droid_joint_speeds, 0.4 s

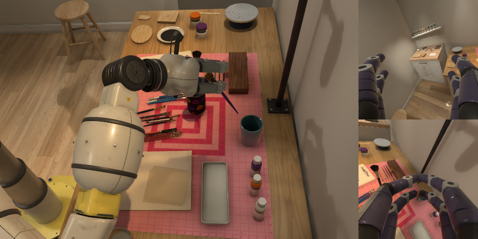R joints 39 65 -26 124 45 -67 110, 806 -501 340, 85 8 -52, 26 -92 29, 0, tips 29 -8 234, 29 12 234, -29 15 234, -29 -14 234. L joints 7 54 65 130 -101 86 -109, 507 750 630, 99 -7 -14, -12 -91 -41, 202, tips 29 117 235, 29 -117 234, -29 -117 234, -29 117 234. Torso joints 621. Camera 376 -1075 992, 28 58 -77, 84 -53 -9

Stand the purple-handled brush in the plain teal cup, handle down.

[-0.02, -0.01, -0.14, -0.12, -0.23, 0.18, -0.19, 1.00, 0.000, 0.000, 0.000, 0.000, 0.000, 0.000, 0.000, 0.000, 0.000, 0.000, 0.000, 0.000, 0.00, 0.01, 0.00, 0.00, 0.00, 0.00, 0.01, 0.00, 0.000, 0.000, 0.000, 0.000, 0.000, 0.000, 0.000, 0.000, 0.000, 0.000, 0.000, 0.000, -0.004]
